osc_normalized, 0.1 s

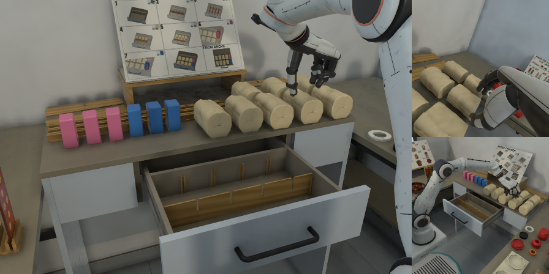R 756 -271 261, 21 -13 -97, 18 -97 17, 66, tips 21 22 177, 34 110 178, 9 110 178, -14 57 94, -30 55 85. Base. Camera -82 334 583, 85 -29 -44, -33 -94 -1

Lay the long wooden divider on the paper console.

[-0.067, 0.080, 0.001, 0.009, 0.050, 0.093, 0.20, 0.000, 0.000, 0.000, 0.000, -0.010, 0.000, 0.000, 0.000, 0.000, 0.000, 0.000, 0.000, 0.000, 0.000, 0.000, 0.000, 0.000, 0.000]
